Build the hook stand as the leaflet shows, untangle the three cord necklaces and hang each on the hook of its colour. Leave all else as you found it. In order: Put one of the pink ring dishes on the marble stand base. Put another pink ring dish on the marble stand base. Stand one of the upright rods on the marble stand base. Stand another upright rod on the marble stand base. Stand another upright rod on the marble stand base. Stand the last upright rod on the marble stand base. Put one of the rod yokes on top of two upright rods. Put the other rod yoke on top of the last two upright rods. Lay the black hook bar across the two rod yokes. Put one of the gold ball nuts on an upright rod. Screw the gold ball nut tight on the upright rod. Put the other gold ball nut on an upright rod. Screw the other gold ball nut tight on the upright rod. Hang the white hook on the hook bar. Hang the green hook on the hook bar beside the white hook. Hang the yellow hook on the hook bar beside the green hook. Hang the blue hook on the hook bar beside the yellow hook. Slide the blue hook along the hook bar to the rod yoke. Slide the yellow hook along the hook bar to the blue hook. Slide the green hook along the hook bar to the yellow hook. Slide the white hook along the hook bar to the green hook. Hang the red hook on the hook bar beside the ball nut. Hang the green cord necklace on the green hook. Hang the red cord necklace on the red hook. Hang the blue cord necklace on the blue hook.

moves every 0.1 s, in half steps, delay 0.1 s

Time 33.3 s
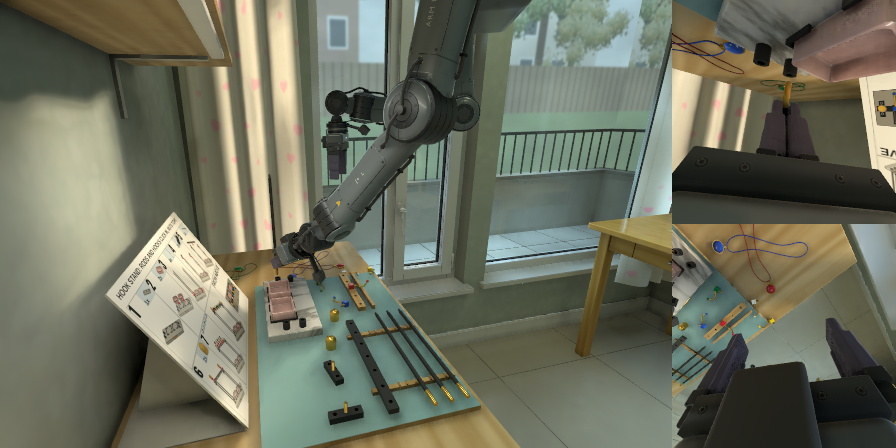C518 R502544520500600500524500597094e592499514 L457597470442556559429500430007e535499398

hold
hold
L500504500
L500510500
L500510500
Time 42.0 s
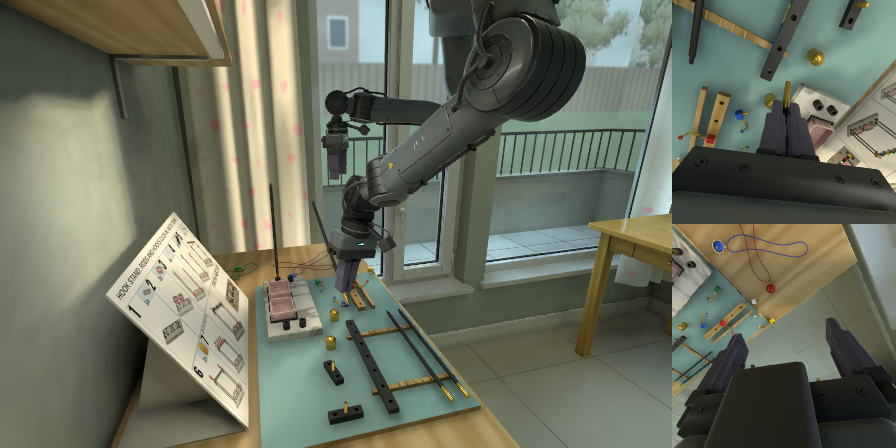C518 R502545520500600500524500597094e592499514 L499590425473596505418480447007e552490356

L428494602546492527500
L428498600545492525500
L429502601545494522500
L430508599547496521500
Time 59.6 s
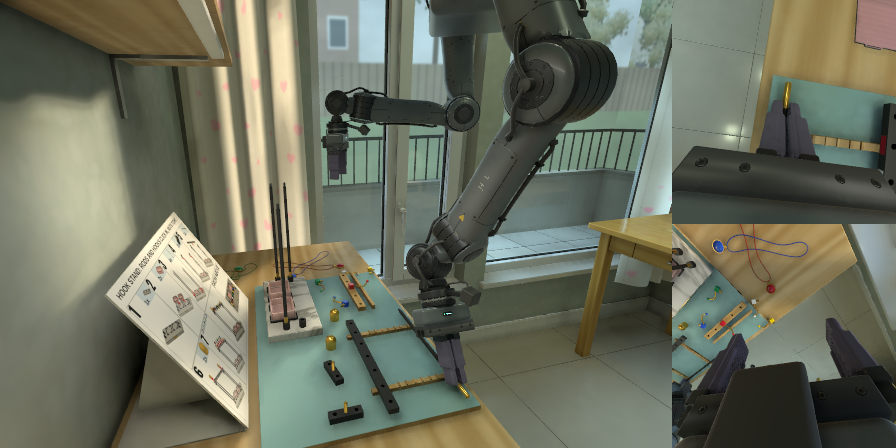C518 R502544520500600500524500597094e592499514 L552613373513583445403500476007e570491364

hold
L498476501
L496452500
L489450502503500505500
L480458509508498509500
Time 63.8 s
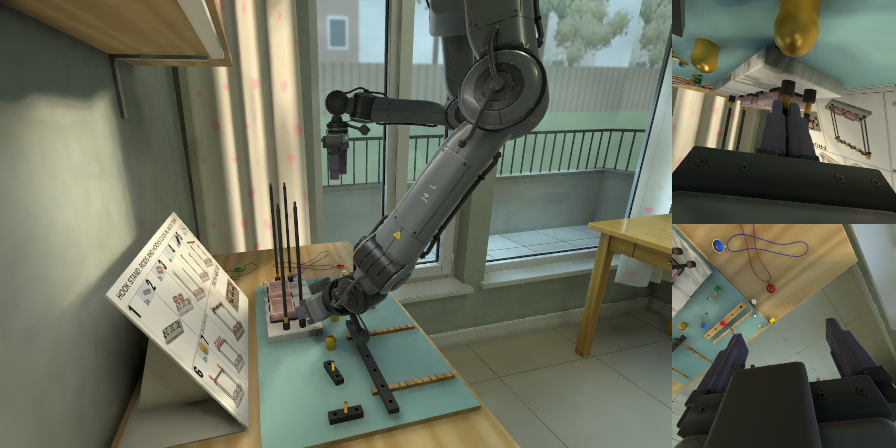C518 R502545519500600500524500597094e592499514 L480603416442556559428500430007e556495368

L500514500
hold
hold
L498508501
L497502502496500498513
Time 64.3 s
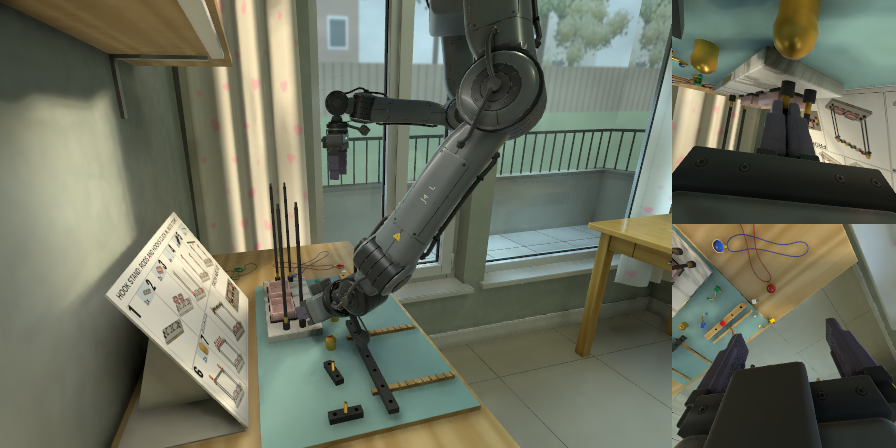C518 R502545520500600500524500597094e592499514 L480603416442555560428500430007e555495368

hold
L497500502499500498500
hold
hold
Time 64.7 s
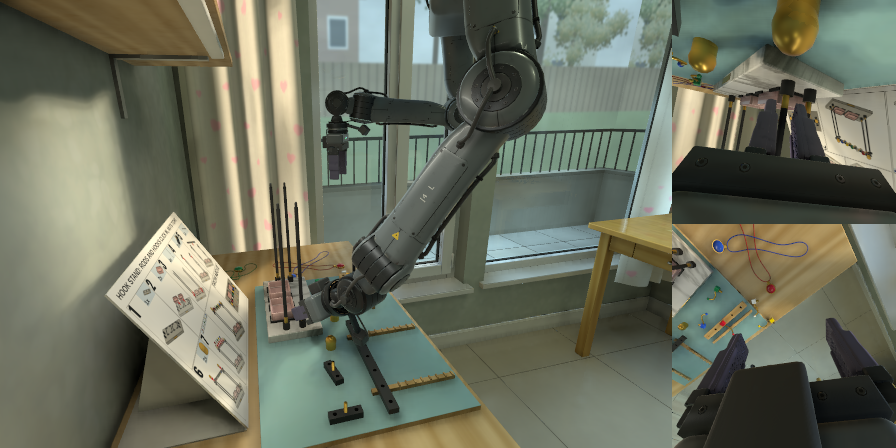C518 R502544520500600500524500597094e592499514 L479602416442556559428500430020e555495368

hold
hold
L518490480
L538480462497500499514
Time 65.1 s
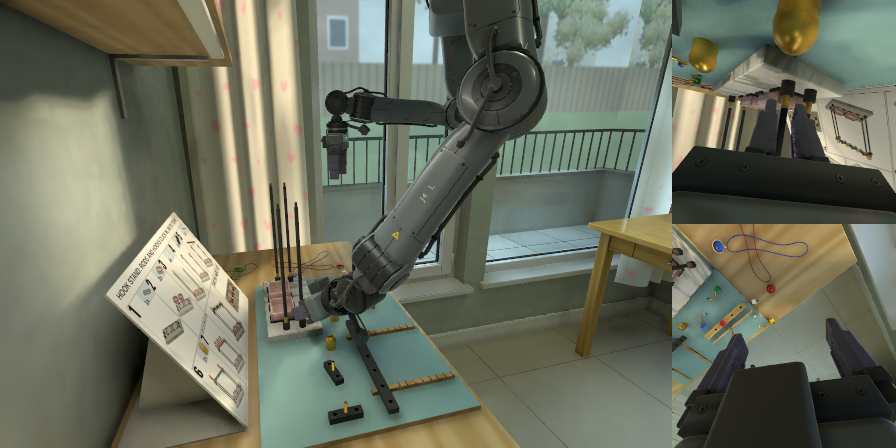C518 R502544520500600500524500597094e592499514 L482601414443557559428500430020e557494367

L551478449493502495500
L551482452488504491500
L551488452480506486500
L554494450473510481500
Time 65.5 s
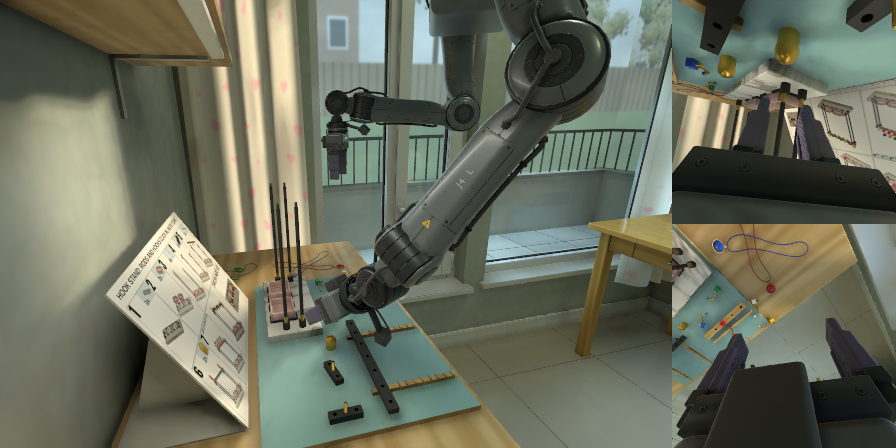C518 R502544520500600500524500597094e592499514 L493598403450568553426498433034e568488356

L549498453468510477500
L539502459465510476500
L525508467461512476500
L512512470457512474500
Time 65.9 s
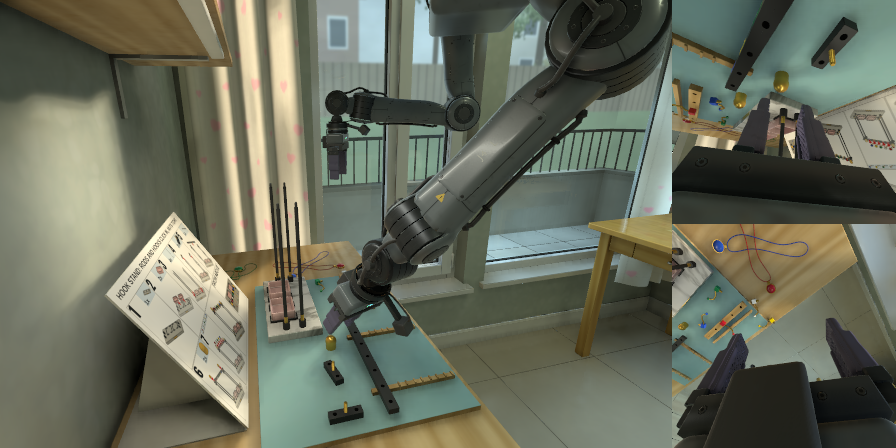C518 R502545520500600500524500597094e592499514 L501598395466586538420494440034e571482348

L499516466458514471500
L490520459459516469500
L484520456464514470500
L484518461471512473500
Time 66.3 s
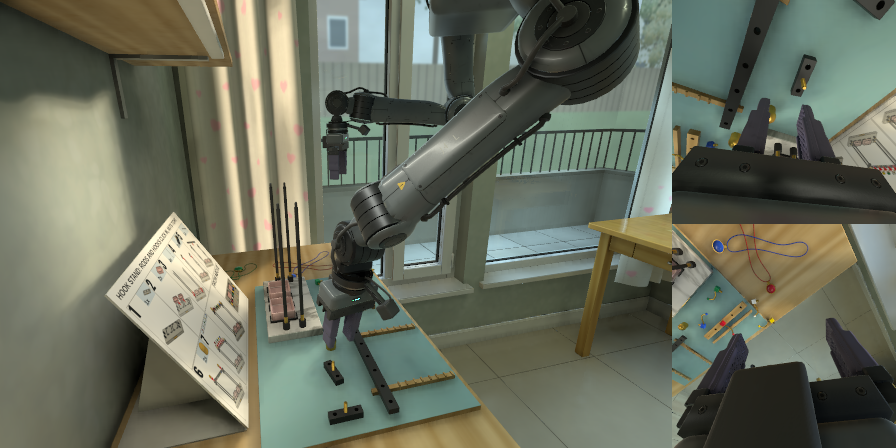C518 R502544520500600500524500597094e592499514 L499602386488599512413496451034e560485348

L488512472478510478500
L491508484485506486500
L496504493
L501502497499502498500
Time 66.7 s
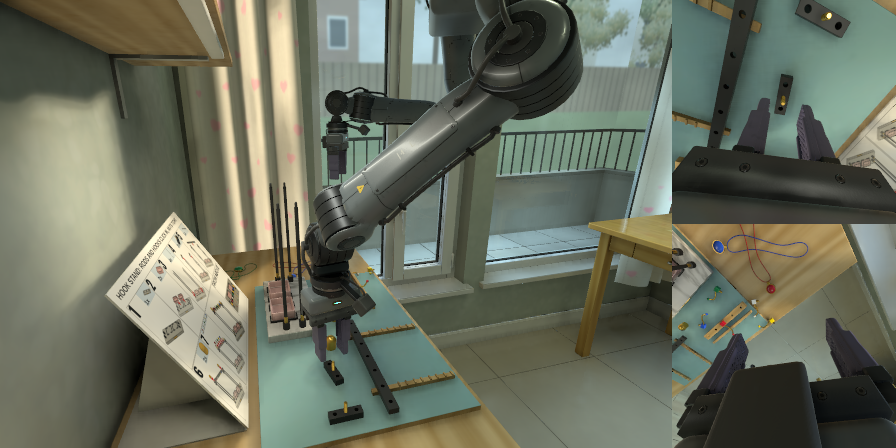C518 R502544520500600500524500597094e592499514 L497604382500600500411500455034e552487351

L501500497
hold
hold
hold
L502518499
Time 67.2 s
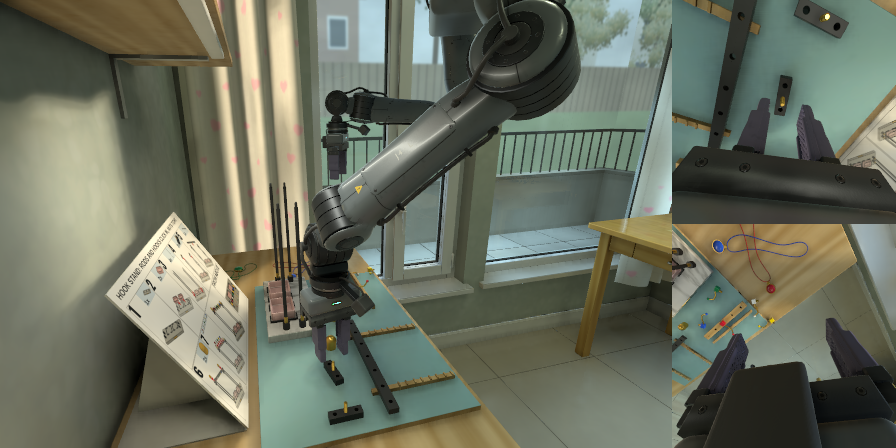C518 R502544520500600500524500597094e592499514 L497604382500600500410500456034e552487351

L503534501500498500500
L502538503
L501534502
L500530500
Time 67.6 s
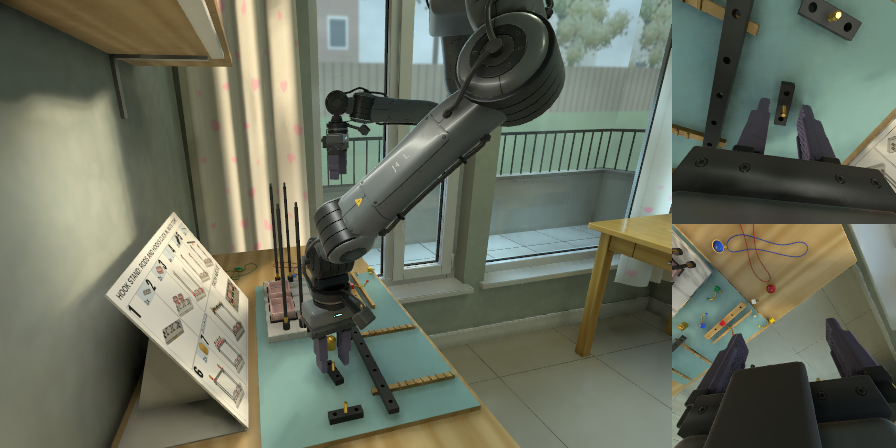C518 R502544520500600500524500597094e592499514 L498611382500600500411500455034e549490355

L500526500
L500516500
hold
hold
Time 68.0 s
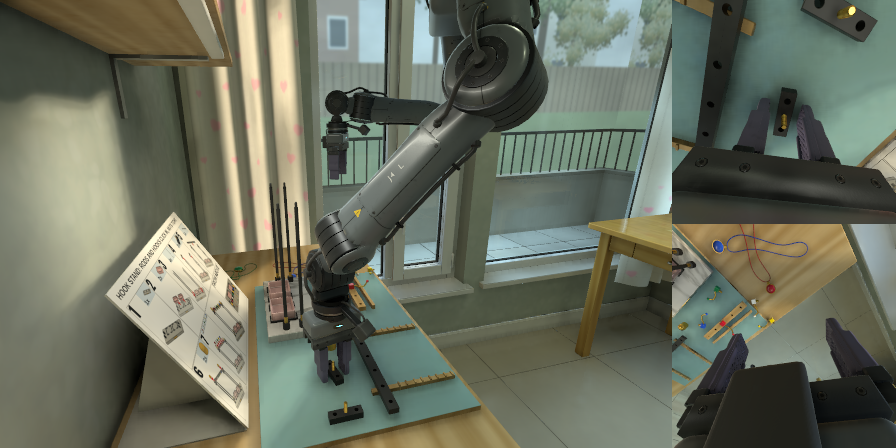C518 R502544520500600500524500597094e592499514 L498615382500600500411500455034e548491358

L500498500500500500475
L500500500
hold
hold
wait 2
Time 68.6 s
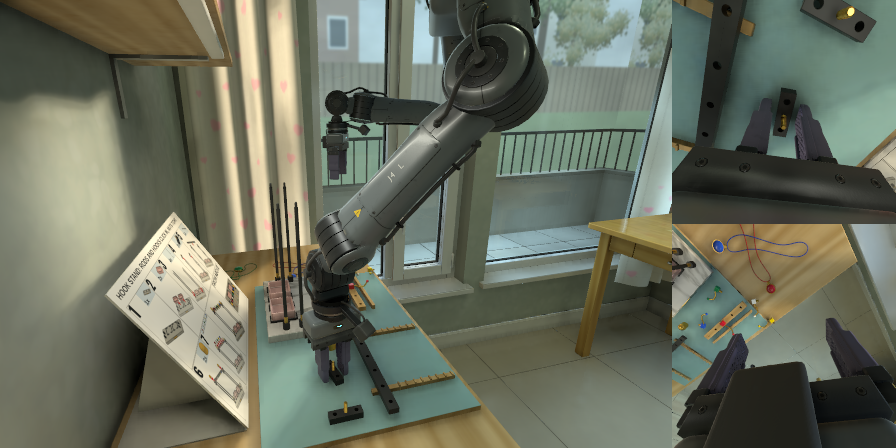C518 R502544520500600500524500597094e592499514 L498615382500600500411500455015e548491358

hold
hold
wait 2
L500470500
L501442502
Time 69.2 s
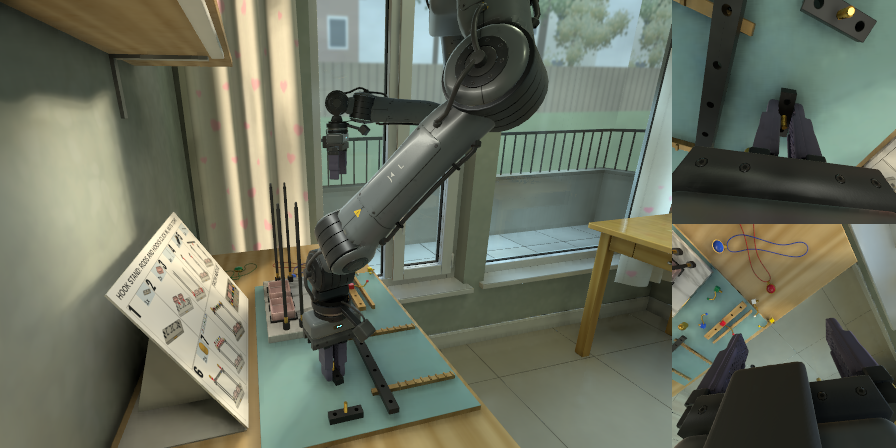C518 R502544520500600500524500597094e592499514 L497611382500600500411500455015e549490356

L503428510499494503500
L504424528499486505500
L509422548498476508500
L510422561498468513500
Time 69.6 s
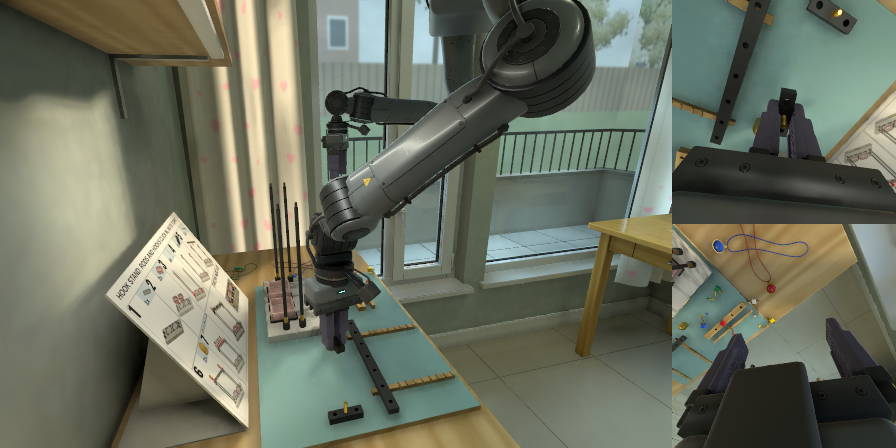C518 R502545520500600500524500597094e592499514 L499596388496600499416496446015e558486350

L510418573497464515500
L510414577497462515500
L503412581499460514500
L494412582501460513500
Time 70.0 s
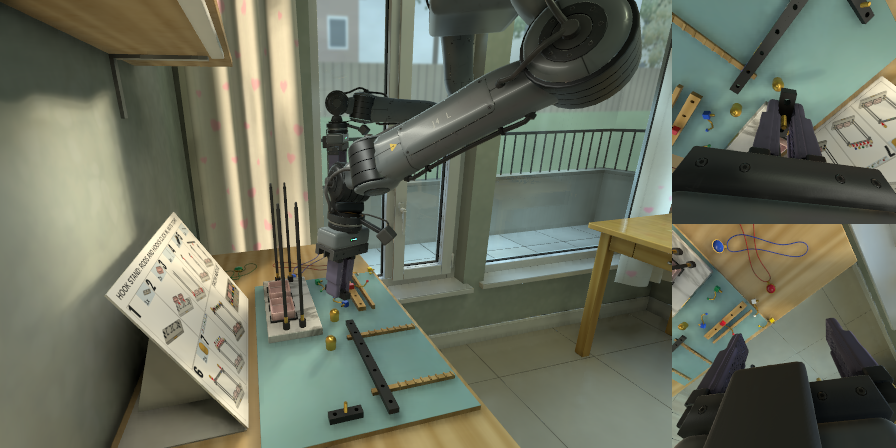C518 R502545520500600500524500597094e592499514 L500578404485599495435487425015e567485351

L482412580503460512500
L471414577504460511500
L458418575507462508500
L448422574508464507500
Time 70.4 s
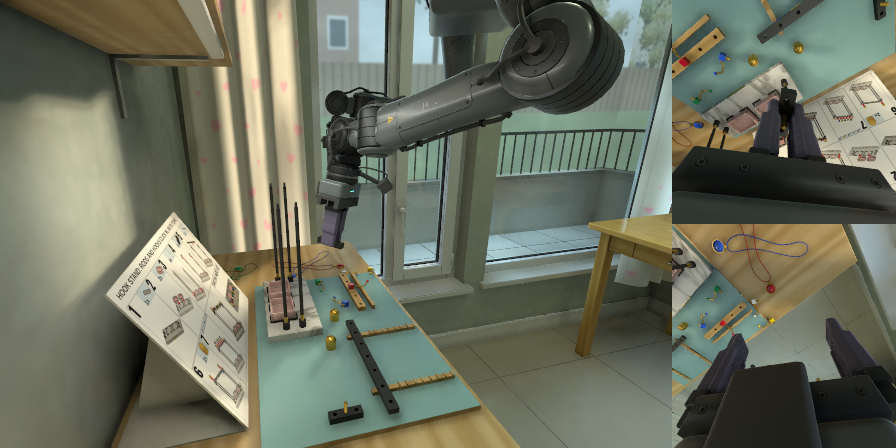C518 R502545520500600500524500597094e592499514 L494559421479598493462485409015e560488354

L442428575510466506500
L436432572511466503500
L434438578512466500500
L435446584510466497500
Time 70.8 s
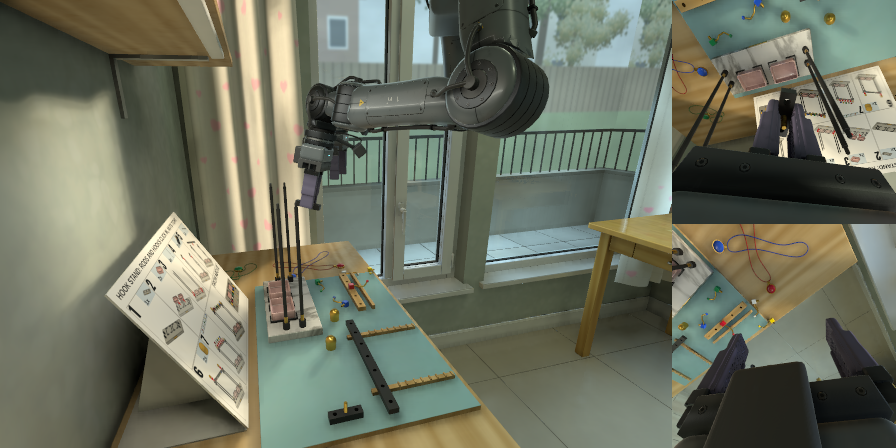C518 R502545520500600500524500597094e592499514 L479542440479598495491493401015e548496369

L436460588509468492500
L439472594509468488500
L443484598508468482500
L449494595509470479500
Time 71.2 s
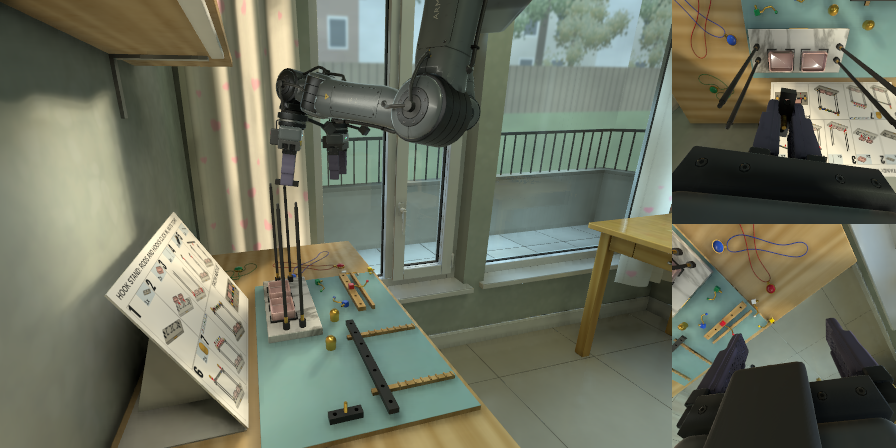C518 R502544520500600500524500597094e592499514 L466537461492600498515499401015e534499395

L461498576506478483500
L476500551505486488500
L487500526
L497500506502498499500
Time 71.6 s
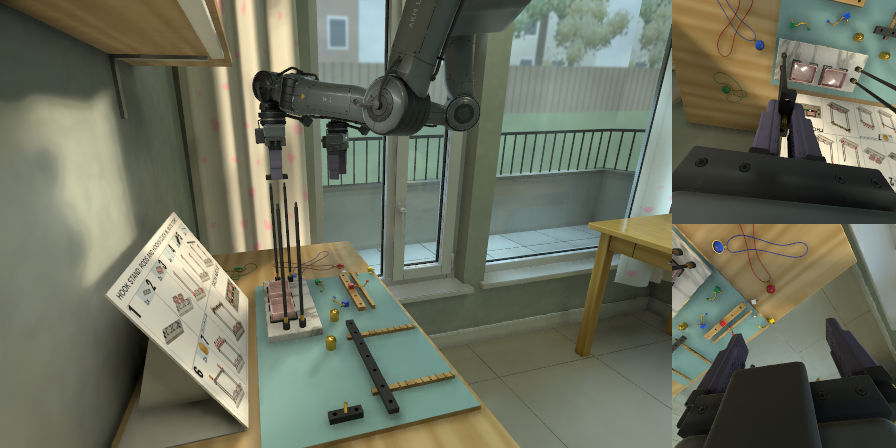C518 R502544520500600500524500597094e592499514 L461537471500600500524500403015e528496411

hold
hold
hold
L500504500
L502508499
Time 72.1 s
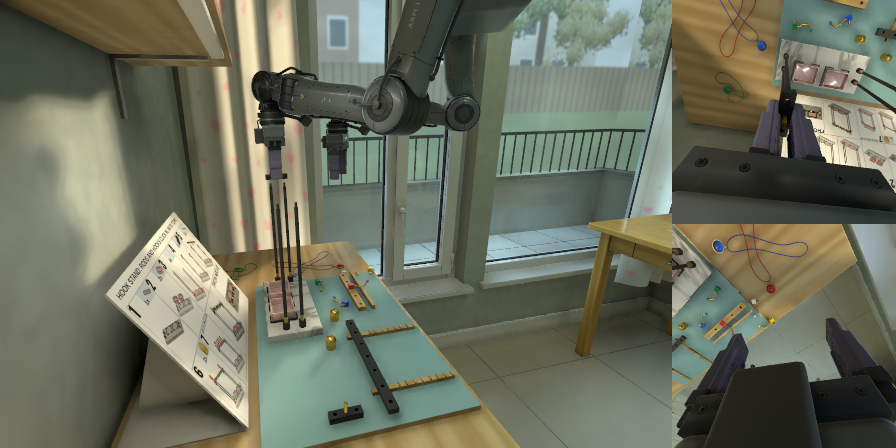C518 R502544520500600500524500597094e592499514 L461537470500600500524500403015e528496411

L503512498
L503512498
L502510499
L500510500
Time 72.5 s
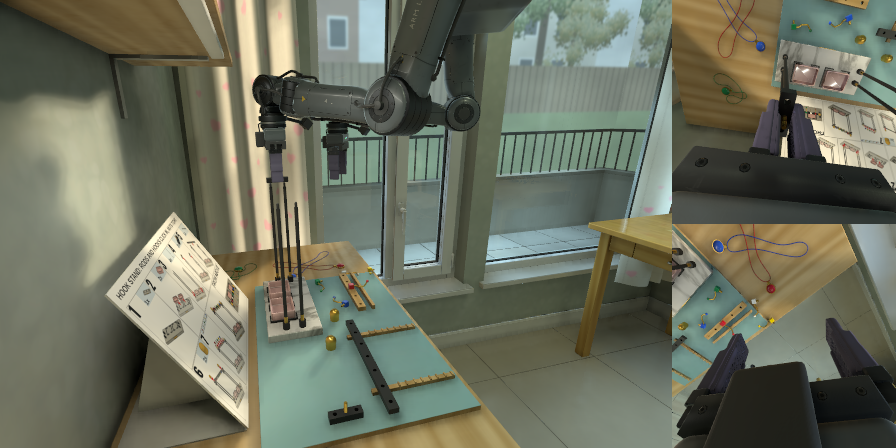C518 R502545520500600500524500597094e592499514 L462539470500600500524500403015e529496410

L500512500
L500512500
L500510500
L500508500
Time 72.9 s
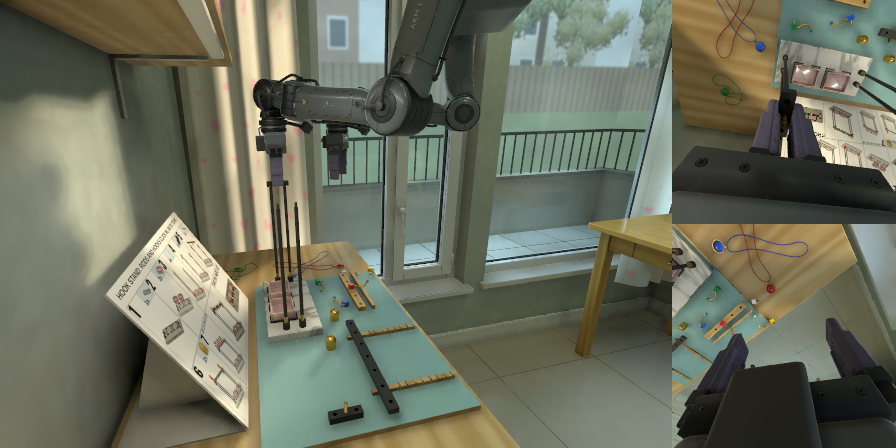C518 R502544520500600500524500597094e592499514 L462542470500600500524500403015e529496411

hold
hold
L500500500
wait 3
L500500500500500500513
hold
